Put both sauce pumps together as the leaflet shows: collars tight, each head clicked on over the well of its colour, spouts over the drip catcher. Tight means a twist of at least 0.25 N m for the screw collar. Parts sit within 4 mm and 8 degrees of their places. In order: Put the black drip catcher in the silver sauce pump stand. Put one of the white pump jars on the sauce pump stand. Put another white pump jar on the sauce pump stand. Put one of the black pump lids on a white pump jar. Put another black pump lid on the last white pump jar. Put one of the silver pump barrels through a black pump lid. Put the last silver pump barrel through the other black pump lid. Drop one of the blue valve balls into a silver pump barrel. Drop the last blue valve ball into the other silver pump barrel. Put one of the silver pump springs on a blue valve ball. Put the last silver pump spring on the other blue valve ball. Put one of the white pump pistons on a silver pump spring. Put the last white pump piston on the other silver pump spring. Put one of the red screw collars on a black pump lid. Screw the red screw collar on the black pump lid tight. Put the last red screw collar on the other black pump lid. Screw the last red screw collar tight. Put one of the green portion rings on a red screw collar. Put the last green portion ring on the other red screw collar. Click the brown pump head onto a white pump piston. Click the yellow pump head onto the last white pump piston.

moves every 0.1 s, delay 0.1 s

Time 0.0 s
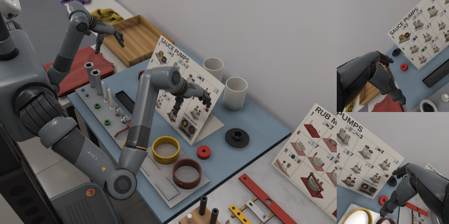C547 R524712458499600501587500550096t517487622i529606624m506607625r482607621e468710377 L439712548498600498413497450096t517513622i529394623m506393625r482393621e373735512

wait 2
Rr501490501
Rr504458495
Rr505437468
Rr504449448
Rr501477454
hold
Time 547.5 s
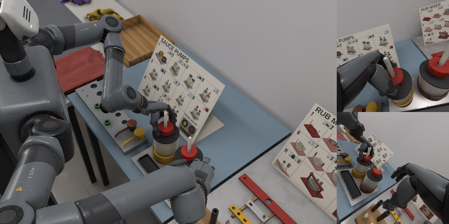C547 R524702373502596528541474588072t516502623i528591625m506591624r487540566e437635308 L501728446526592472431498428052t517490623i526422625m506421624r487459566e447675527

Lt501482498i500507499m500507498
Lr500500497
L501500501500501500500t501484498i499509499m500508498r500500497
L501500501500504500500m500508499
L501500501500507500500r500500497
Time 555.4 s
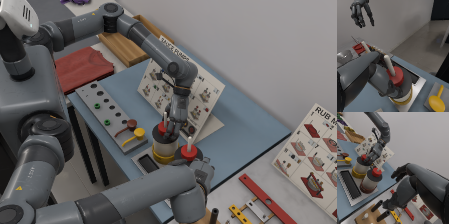C547 R524702373502596528541474587072t516502623i528591625m506591624r487540566e437635308 L504728447462592494478497597070t516497623i527410625m506410625r487460567e450659525

L500499501500483500500
L499499501500483500500
L499500501500483500500
L499500501500483499500e490484509
L499501501500483499500
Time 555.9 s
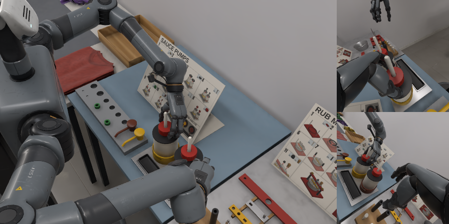C547 R524702373502596528541474588072t516502623i528591625m506591624r487540566e437635308 L503728447466592483448497585070t516497623i527410625m506410625r487460567e444654531

L499500501500484500500
L499500501500484500500
L500499501500483500500e496472498
L500500500500483500500
L498500499500484500500e500466489
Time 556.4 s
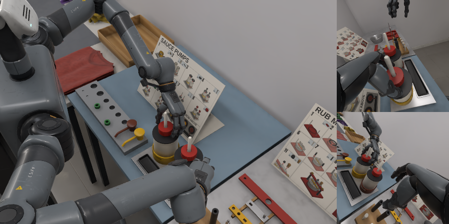C547 R524702373502596528541474588072t516502623i528591625m506591624r487540566e437634308 L503728447473592473424497565070t516497623i527410625m506410625r487460567e441641531

L495500497499487501500e491506509
L498499500500487500500e483537525
Re499500500 L501500506500486499500
L501499505500485499500
L500501501500484500500
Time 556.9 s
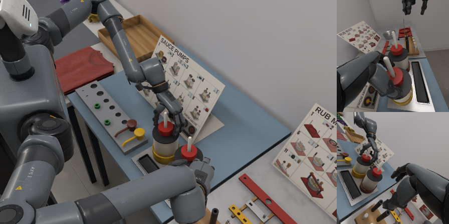C547 R523702373502596528541474587072t516502623i528591625m506591624r487540566e437634308 L502728448480592468412497547070t517497623i527410625m506410625r487460567e436648537

L500499499500483500500
L499500499500483500500
L499500500500483499500
L499500501500484499500
L499499501499486500500
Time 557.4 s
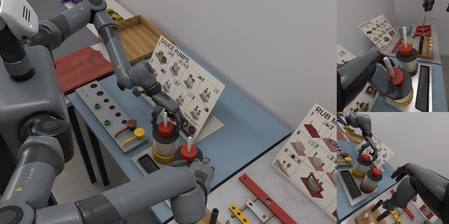C547 R524702373502596528541474587072t516502623i528591625m506591624r487540566e437635308 L502728447491593463402497517070t517497623i527410625m506410625r487460567e432661541

L499499500499489500500
L500500499500492500500
L500500500501495500500
hold
L500500500500499500500
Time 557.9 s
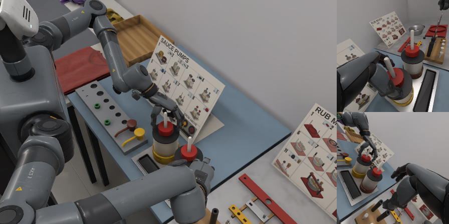C547 R524702373502596528541474587072t516502623i528591625m506591624r487540566e437635308 L502727447497593462400497501070t517497623i527410625m506410625r487460567e431666541

hold
hold
Lt500496500i500503500m500503500
Lt500494500i500505500m500505500
Li500505500m500505500
Lt500495500i500505500m500505500
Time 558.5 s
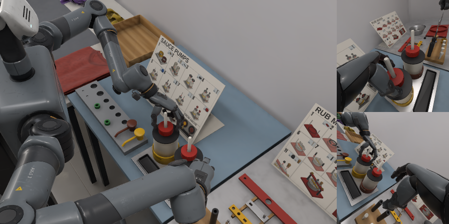C547 R524702373502596528541474587072t516502623i528591625m506591624r487540566e437635308 L502727447497593462400497501061t517492623i527415625m506414625r487460567e431666541

Lt500495500i500505500m500505500
Lt500495500i500505500m500505500
Lt500501500i500505500m500505500
Li500505500m500505500
Li500505500m500505500
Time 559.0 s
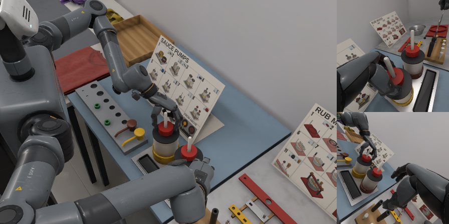C547 R523702373502596528541474587072t516502623i528591625m506591624r487540566e437635308 L502727447497593462400497501053t516490623i526421625m506421625r487460567e431666541

Li500501500m500505500
Lt501491500i500503500m500503499
Lt502475497i499510498m500509497r500499498
Lt503462492i499517497m500515495r500500497
Lt503460490i499519496m500518494
Lt503460489i498521495m500520493r500500497
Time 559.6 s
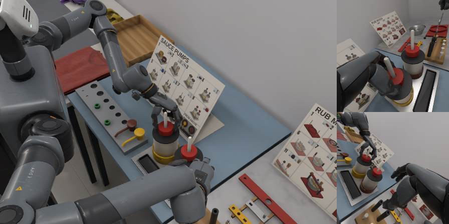C547 R523702373502596528541474587072t516502623i528591625m506591624r487540566e437635308 L502727447497593462400497501047t517488623i526424625m506424624r487460564e431666541

Lt503460489r500500497
Lr500500497
Lr500500497
hold
Lr500499497
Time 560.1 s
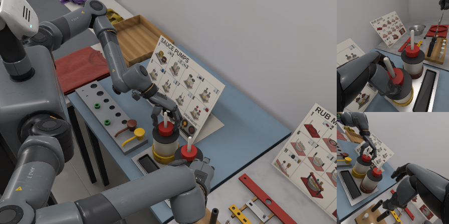C547 R524702373502596528541474587072t516502623i528591625m506591624r487540566e437635308 L502727447497593462400497501047t516487624i526424625m506424624r487460559e431666541

L500502501
L500505501
L500507501r500499499
L500509501e501501499
L500510500
L500512500
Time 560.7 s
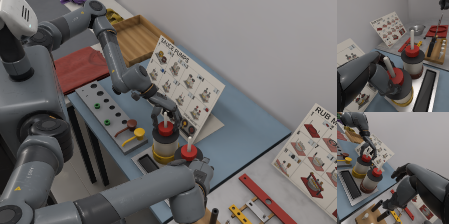C547 R523702373502596528541474587072t516502623i528591625m506591624r487540566e437634308 L502728447498592462400498501047t517487624i526424625m506424624r487458557e431666541

hold
hold
L499512500500502501500
L499512500500503501500
L500512500500505501500
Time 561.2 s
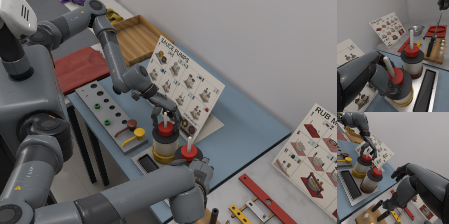C547 R523702373502596528541474588072t516502623i528591625m506591624r487540566e438634308 L502728447497592462400498503047t517487623i526424624m506424624r487458557e431666541

L500512500500506501500
L500512500501507501500
L500512500501507501500
L500512501500507501500
L500512501500507501500
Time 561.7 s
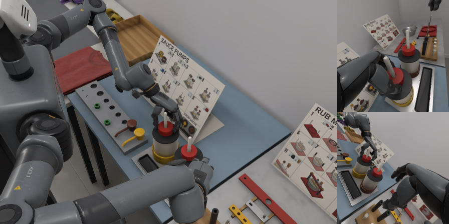C547 R523702373502596528541474588072t516502623i528591625m506591624r487540566e437634308 L502728447493592463401498514047t518488623i526424624m506425624r487458557e431663541

L500512501500505501500
L500512501500504501500
hold
L500512500501501501500
hold
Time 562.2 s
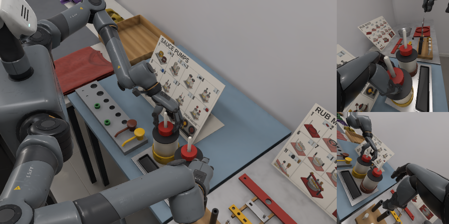C547 R523702373502596528541474587072t516502623i528591625m506591624r487540566e437634308 L503728447490592463402498522047t519488624i526424624m506425623r487458557e432661541

hold
L499512501500501501500
L499513501500503501500
L500513500501505501500
L500514501501507501500
L500514501501508501500
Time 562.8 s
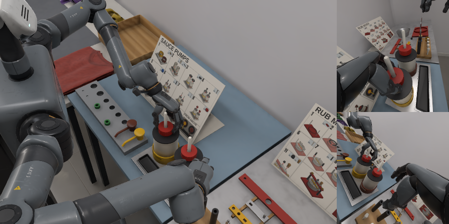C547 R523702373502596528541474587072t516502623i528591625m506591624r487540566e437634308 L503728447489592464404499527047t519488624i526424624m506425623r487458557e432658541

L500515501501507501500
L500514500500506501500
L499514501500504502500
L499514501
L499514500501501501500
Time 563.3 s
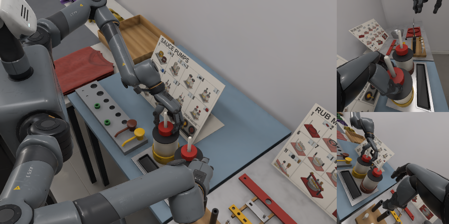C547 R523702373502596528541474587072t516502623i528591625m506591624r487540566e437634308 L503728447485592465407498536047t521488624i526424624m506426623r487458557e434655540

hold
L499514501
hold
L499514501501502501500
L499514500501504501500t500459488m500518495r500499499
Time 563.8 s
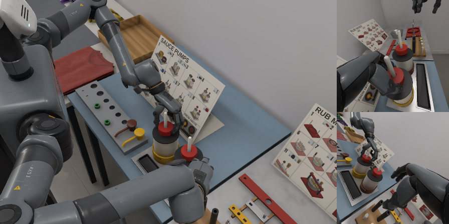C547 R523702373502596528541474587072t516502623i528591625m506591624r487540566e437634308 L503728447485592465407499536047t521488624i526425624m506426623r487458557e434655540

L499514500500506502500
L499514500500507502500
L499514500501508501500
L499514500501508501500e509489492
L499514500501506502500
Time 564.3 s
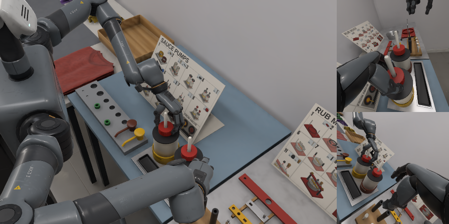C547 R523702373502596528541474587072t516502623i528591625m506591624r487540566e437635308 L503728447481592467412499547046t523488623i526424624m506426623r486457556e436648537

L499513501501505502500
hold
hold
hold
L498513501501503501500
L498513500501505501500
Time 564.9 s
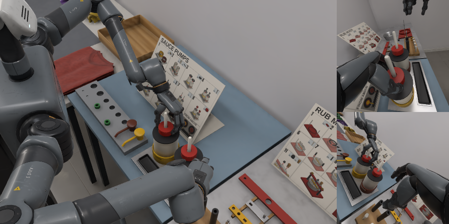C547 R523702373502596528541474587072t516502623i528591625m506591624r487540566e437635308 L503728447480592467413499550046t523488623i526425624m506426623r486457556e438646536

L498514500501506502500
L498514500501507502500
L499514501502508502500e512488487
L498514501502508502500e511493489
L498513501501507502500
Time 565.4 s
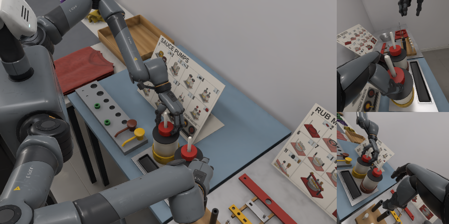C547 R523702373502596528541474588072t516502623i528591625m506591624r487540566e437634308 L504728447477593470419499558046t524488623i526425624m506426623r486457556e441638531

L497513501501506502500
L497513501
hold
hold
L497514501
L497515501
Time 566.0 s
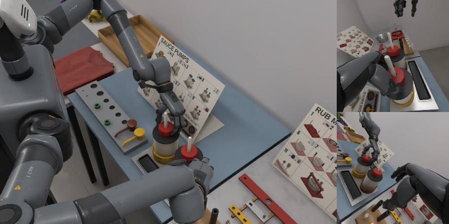C547 R523702373502596528541474587072t516502623i528591625m506591624r487540566e437634308 L504728447476593471422499562046t524488623i526425624m506426623r486457556e441640531

L497516501
L497516501501502502500
L497517501e505505497
L497518501
hold
hold
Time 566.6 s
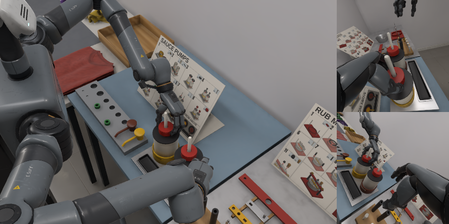C547 R523702373502596528541474587072t516502623i528591625m506591624r487540566e438634308 L504728447476593471422500563046t524488623i526425624m506427623r486457556e442640531

hold
L497518501501503502500
L497518501501504502500
L497518501501506502500
L497518501501507502500
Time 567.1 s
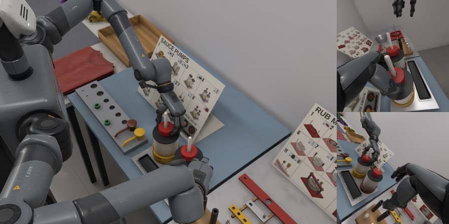C547 R523702373502596528541474587072t516502623i528591625m506591624r487540566e438634308 L504729447475593471424500565046t525488623i526425624m506427623r486457556e442641532

L497518501502507502500
L497517500502508502500
L496517500501507503500
L496517500501506503500
hold
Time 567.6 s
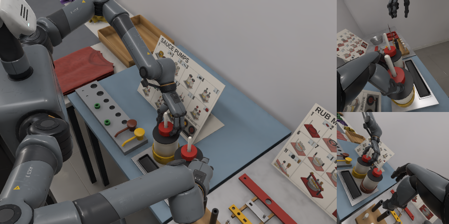C547 R523702373502596528541474587072t516502623i528591625m506591624r487540566e438634308 L504729447472593474431499572046t526488623i526425624m506427622r486457556e442648533

L496517501501503502500
hold
hold
L496516501
L497514501
L497512501
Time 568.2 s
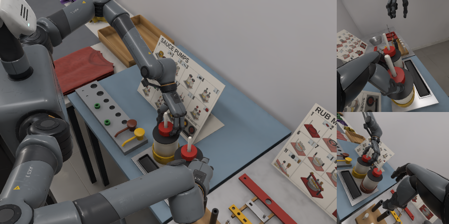C547 R523702373502596528541474587072t516502623i528591625m506591624r487540566e438634308 L504729447472593474431499573046t526488623i526425624m506427622r486457556e442648533

L496509501501501502500
L496507501
L497505501
L498504501501501501500
L498503501
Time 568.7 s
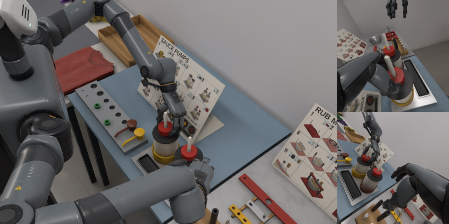C547 R523702373502596528541474587072t516502623i528591625m506591624r487540566e437634308 L504728447471592475431498573046t522488623i526424624m506426623r486457556e442647533

Lt500459489
L499503500
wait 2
Lt500478497i499510499m500510498
Lt500501500i500501500m500501500
Li500499500m500499500
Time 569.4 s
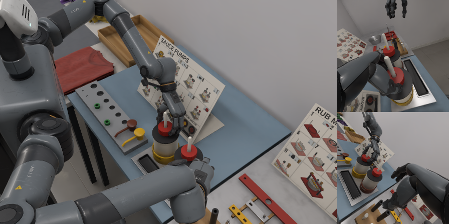C547 R523702373502596528541474587072t516502623i528591625m506591624r487540566e437634308 L503728447471592475431498573047t521488623i526424624m506425624r486457556e442647533

Lt500501500i500498500m500498500
L499503501t500501500i500498500m500498500
L499502501500500500500t500502500i500498500m500498500
Lt498505500i501492500m500491501r500501504
Lt497508500i501487500m500484500r500503506
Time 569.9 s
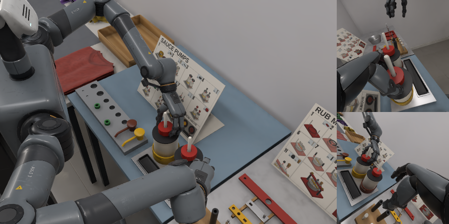C547 R524702373502596528541474587072t516502623i528591625m506591624r487540566e438634308 L503729447471592476431497573054t522492624i527421625m506422624r486457556e442647533

Lt496506500i501490500m500487500r500502507
Lt497503500m500494500r500501506
Lt498500500r500500504
Lm500501500r500500503
Lm500501500
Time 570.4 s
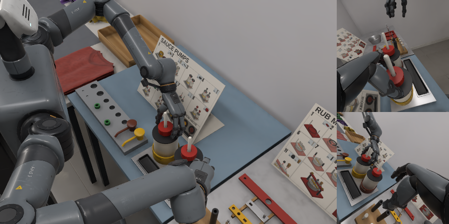C547 R524702373502596528541474588072t516502623i528591625m506591624r487540566e438634308 L503729447471592476432497573073t517498624i528409625m506408624r487460565e442647533

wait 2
R500499500 L500498500
R500494500e499497499 L500494500e501492499
R500487500e499490499 L500487500e501485499
R499481500e499481500 L500481500e501479499
R499476500e498478500 L499476500e499477500
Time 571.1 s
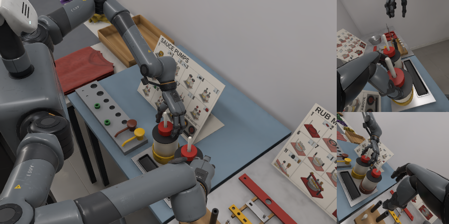C547 R524698373502596528541474587072t516502623i528591625m506591624r487540566e437630308 L503725447471592476432497573072t517498624i528409625m506409624r487460566e442642533

R499472500e498478500 L499472500e498477501
R500475500e499479500 L500475500e499478501
R500479500e500479500 L500479500e500479500
R500481500e500479500 L500481500e500480500
R500480500e500479500 L500480500e500480500
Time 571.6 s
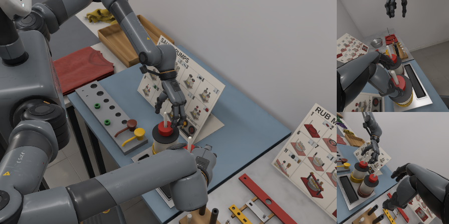C547 R523686373502596528541474587072t516502623i528591625m506591624r487540566e437621308 L503713447471592476431497573072t517498624i528409625m506409624r487460566e441632533

R500480500e500479500 L500480500e500480500
R500479500e500479500 L500479500e500479500
R500479500e500479500 L500479500e500479500
R500480500e500480500 L500480500e500480500
R500481500e500480500 L500481500e500481500
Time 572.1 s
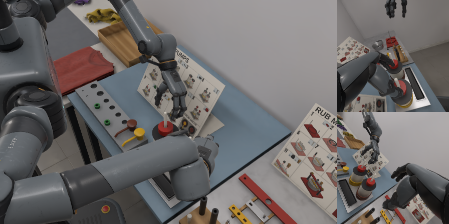C547 R524675373502596528541474587072t516502623i528591625m506591624r487540566e437609308 L503702447471592476431497573072t517498624i528409625m506409624r487460566e441621533

R500482501e500480500 L500482500e500481500
R500486501e501481500 L500486500e502483499
R499493500e501487500 Le502489499
hold
R500500500
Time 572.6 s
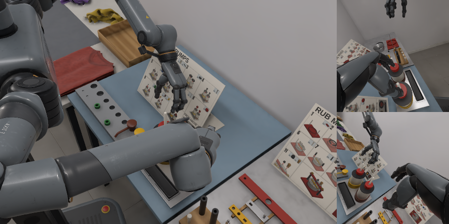C547 R523667373502596528541474587072t516502623i528591625m506591624r487540566e437600308 L503694447471592476432497573072t517498624i528409625m506409624r487460566e442612533

L500499500
hold
hold
B494500500
B480500500
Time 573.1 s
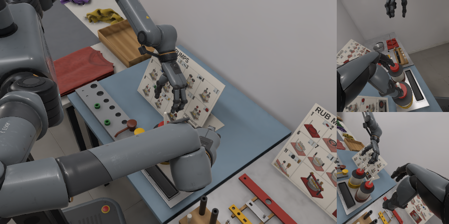C547 R524667373502596528541474588072t516502623i528591625m506591624r487540566e437600308 L503694447471592476432497573072t517498624i528409625m506409624r487460566e442612533

B465500500
B454500500
B453500500
B459500500
B474500500
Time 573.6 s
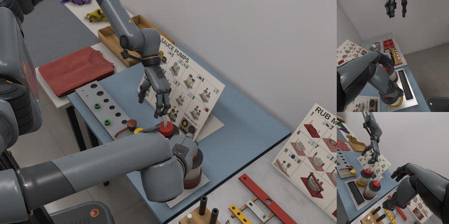C547 R503666365502596528541474587072t516502623i528591625m506591624r487540566e416600300 L483693440471593476432498573072t517498624i528409625m506409624r487460566e421612525

hold
hold
hold
hold
hold
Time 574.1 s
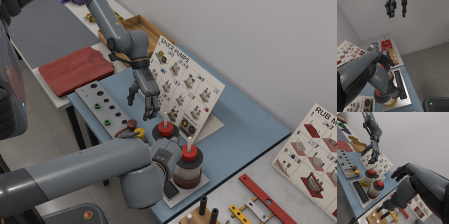C547 R503668365501596528541475588072t516502623i528591625m506591624r487540566e414600299 L482695440470592475431497573072t517498624i528409625m506409624r487460566e419612524

hold
hold
hold
hold
hold
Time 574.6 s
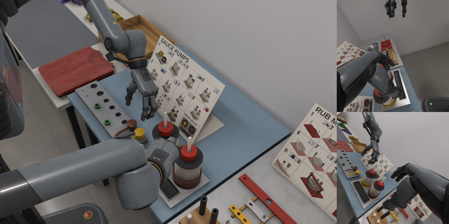C547 R500667364502596528541474587072t516502623i528591625m506591624r487540566e414600299 L480694439471593476432498573072t517498624i528409625m506409624r487460566e419612524

R502503505499501500500t501502500m500499500 L499499504500500499500t500499500
R502505510497503500500t501509500i500496500m500496500r500500499 L497497508t500498500i500502500m500502500
R505510517495505501500t500504500m500496500r500500501 L497496514500500498500t500494500i500503500m500503500
R511514524494507502500t500512500i500494500m500494500r500500499 L500496519500499497500t500498500i500502500m500502500
R513516528493507502500t500502500i500499500m500498500r500500501 L502497522500499497500t500494500i500503500m500503500
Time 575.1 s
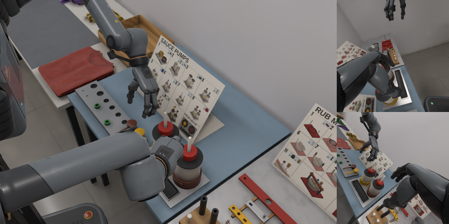C547 R502671369502597523546479586063t517508623i527587625m506588624r487540566e421599300 L480693443473593476431499573067t517495624i527411625m506411624r487460566e415612527

R514515527493507501500t500503500i500495500m500495500 L502498522500500497500t500499500i500502500m500502500
R513515526493507501500t500504500i500497500m500497500 L500498520500500497500t500496500i500502500m500502500
R511514526493507501500t501515499i499492500m500493499r500500497 L499496519500500497500t499500500m500500501
R509513526493507501500t500503500i500497500m500497500r500499500 L499495520501500497500i500501500m500501500e486497508
R508514528494507501500t500502500i500497500m500498500r500500501 L500496521501499497500t500499500i500502500m500502500
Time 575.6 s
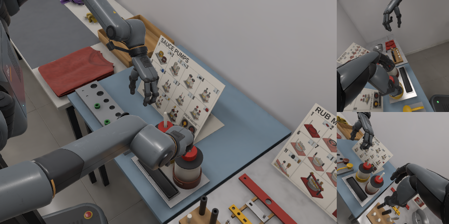C547 R509678382500599511556491582049t517517623i527582625m506582624r487540566e433601303 L481692453478594475431503572061t517491624i527414625m506413625r487460566e408613532

R504515531494507500500t500511498i499492499m500492499r500500499 L501497521500499497500t500496500i500502500
R499516535495505500500t500499500i500497500m500496500r500500501 L501498521500500497500t500498500i500502500m500502500
R491515539497502500500t500508499i500495500m500495500r500500499 L500497522500500497500t500495500i500503500m500503500
R483515540t500493501i500502500m500501501r500500501 L499496521500500497500t501489499i500506500m500506499r500500497
R476513541500498499500i500501500 L498496521500499497500t500499500i500501500m500501500r500500501
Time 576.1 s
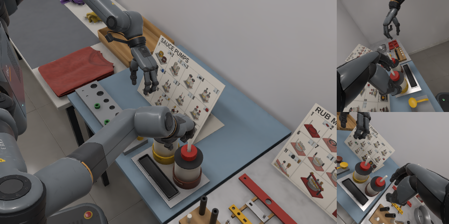C547 R509686399498600501564500577035t517523623i526575625m506575624r487540566e448611308 L481690465484596476430507572056t517489624i527416625m506416625r487460566e401613536

R472512540 L499497520500499497500t500494500i500504500m500504500r500500499
R470511540500498500500e522519517 L499497520500500497500t499505500i500499500m500500501r500500502e489498504
R471512541500498500500 L500496521501500497500t500502500i500501500m500501500
R473512541500498500500 L501496521501500497500r500500501
R473513541500498500500 L500498521500499497500
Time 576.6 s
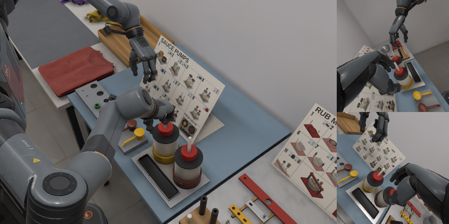C547 R493694423499600501561500579041t517518624i526576625m506576625r487540566e463625319 L481688477491597477430511571049t517486623i527420625m506420625r487460567e392613539

R473514540500498500500 L500497521500499497500t500495500i500502500m500502500r500500499
R472515538501497500500e519526532 L500497521500500497500t500498500r500501500
R472517536 L500497520500500497500t500495500i500503500m500502500r500500499
R472520534500497500500 L500498521500499497500t501489498i500506499m500506499r500500497
R473521530500497500500 L500498521500499497500t500499500i500501500m500501500r500499500
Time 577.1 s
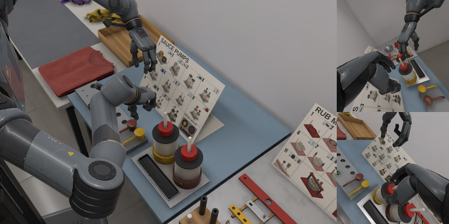C547 R479702444498600501558500582041t517518624i526576625m506576625r487540566e473640336 L481686488497597476431515570043t517482624i526423625m506422624r487460566e386614541

R474521528500497500500 L500499521500500497500t500494500i500504500m500504500r500500499
R473522528501497500500 L500499521500500497500t499505501i500500501m500500501r500500502e494498501
R473524527501496500500 L500498521500499497500
R474524526500496499500e499522530 L500498521500499497500i500499500
R473525525500497499500 L500500519500499497500
